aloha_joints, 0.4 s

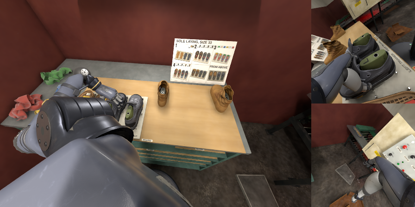R joints 69 91 -44 127 73 -91 57, 422 -421 364, 0 0 -100, 91 -42 0, 96, tips 15 -12 123, 21 106 124, 4 106 125, -13 107 122, -28 104 102. L joints -43 39 56 103 95 -98 -74, 201 502 90, -10 -10 -99, -61 79 -1, 64, tips 15 -10 125, 21 -87 126, 4 -90 125, -13 -92 121, -27 -88 109. Torso joints 799. Base. Head 45 53. Camera 103 52 641, 42 42 -80, 70 -71 0
[-0.750, 0.676, 0.984, 1.795, 1.655, -1.705, -1.299, 0.66, 0.015, -0.010, 0.125, 0.021, -0.087, 0.126, 0.004, -0.090, 0.125, -0.013, -0.092, 0.121, -0.027, -0.088, 0.109, 1.212, 1.592, -0.775, 2.211, 1.278, -1.585, 1.003, 1.00, 0.015, -0.012, 0.123, 0.021, 0.106, 0.124, 0.004, 0.106, 0.125, -0.013, 0.107, 0.122, -0.028, 0.104, 0.102, 0.799, 0.000, 0.000, 0.000, 0.780, 0.932]

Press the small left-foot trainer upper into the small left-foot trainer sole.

[-0.752, 0.675, 0.987, 1.796, 1.655, -1.705, -1.299, 0.75, 0.015, -0.005, 0.125, 0.021, -0.092, 0.126, 0.004, -0.094, 0.125, -0.013, -0.096, 0.121, -0.027, -0.093, 0.108, 1.212, 1.593, -0.775, 2.210, 1.278, -1.584, 1.002, 1.00, 0.015, -0.012, 0.123, 0.021, 0.106, 0.124, 0.004, 0.106, 0.125, -0.013, 0.107, 0.122, -0.028, 0.104, 0.102, 0.799, 0.000, 0.000, 0.000, 0.780, 0.932]
